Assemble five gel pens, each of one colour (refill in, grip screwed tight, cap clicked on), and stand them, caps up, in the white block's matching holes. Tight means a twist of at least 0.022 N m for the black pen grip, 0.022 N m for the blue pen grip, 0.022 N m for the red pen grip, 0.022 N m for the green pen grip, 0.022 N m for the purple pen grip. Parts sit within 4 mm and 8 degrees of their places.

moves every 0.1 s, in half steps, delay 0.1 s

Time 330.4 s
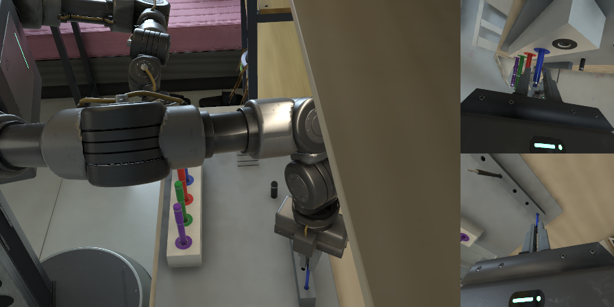C544 R527682367500600500588500453004e466601359 L468687434539549422589500545026e440664551

R500488500
R500472500
R500458500
R500454500
R498458504
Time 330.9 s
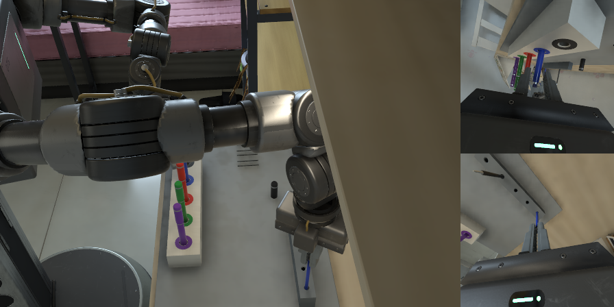C544 R527678367500600500588500453004e465599360 L468687434539549422589500545026e440664551

R489474513500492500500
R479488525500482500500
R456492548500462500500
R436490571500444500500
R416482592500430500500
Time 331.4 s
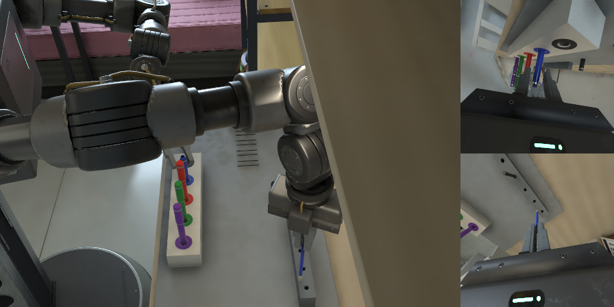C544 R523672371500600500593500464004e462594359 L468687434539549422589500545026e440664551

R408478604502422501500
R406474610501416503500
R407472608501416503500e479456514
R406470605501416503500e481454524
R405466607501416503500e482454531
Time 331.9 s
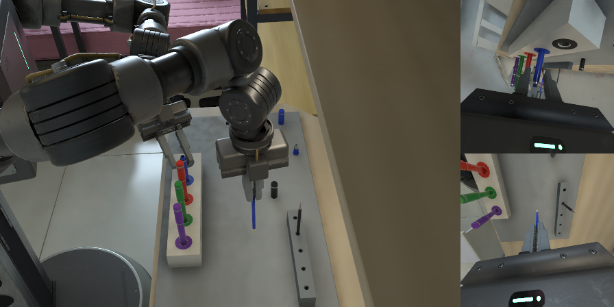C544 R502667395501600500596499527004e455585356 L468687434539549422589500545026e440664551

R406464605501416503500e485456539
R407460606502416501500
R411458603501420503500
R414460598499422502500
R429466581499436502500
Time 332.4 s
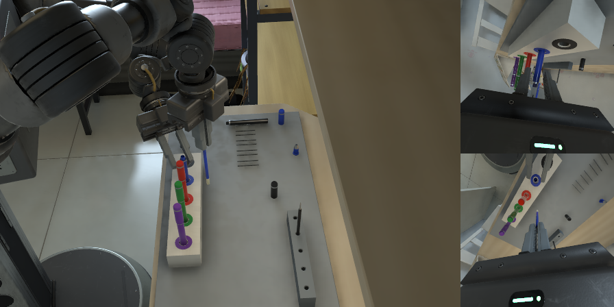C544 R480658421501600500556500583004e451574366 L468687434539549422589500545026e440664551

R448474559501452503500
R472484535502472501500
R488494514502488501500
hold
R500500500
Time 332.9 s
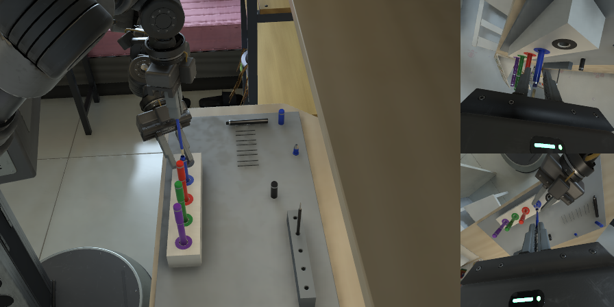C544 R469652433500600500523500597004e449568374 L468687434539549422589500545026e440664551

hold
hold
hold
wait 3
R499502502
R499504502
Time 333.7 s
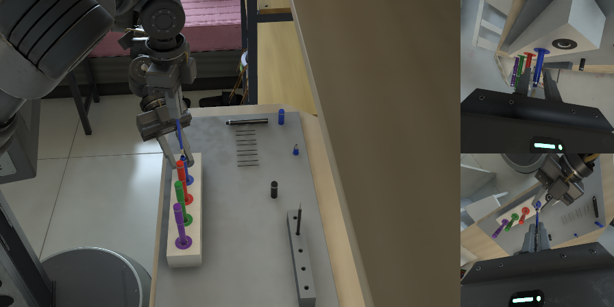C544 R469652433500600500523500597004e449568374 L468687434539549422589500545026e440664551

R500506500
R498508499
R498510499
R498510499
R500508500
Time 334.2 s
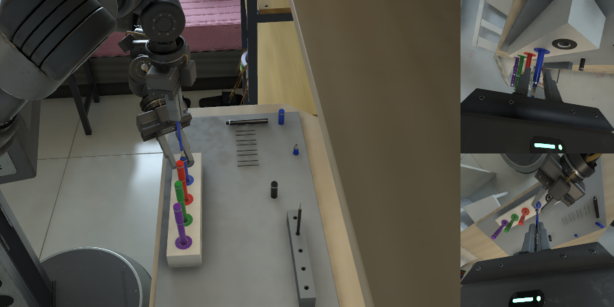C544 R469654433500600500523500597004e450569374 L468687434539549422589500545026e440664551

R500506500
hold
hold
hold
R498510499
R498522499e505506503
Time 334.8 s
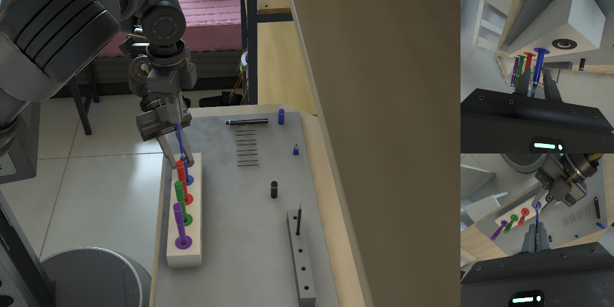C544 R469655433500600500523500597004e451570374 L468687434539549422589500545026e440664551

R500544500
R502562501
R500580500
R500586500
R500574500
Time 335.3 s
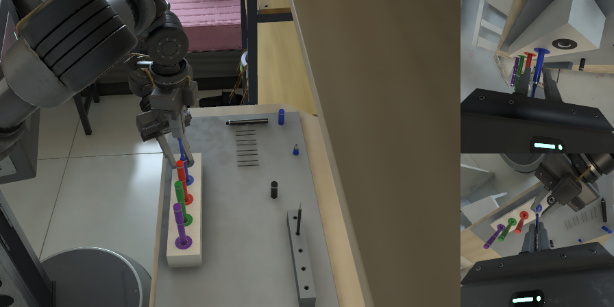C544 R469667433500600500523500597004e456575376 L468687434539549422589500545026e440664551

R500556500
R499530502e512512508
R497514501
hold
R498502499
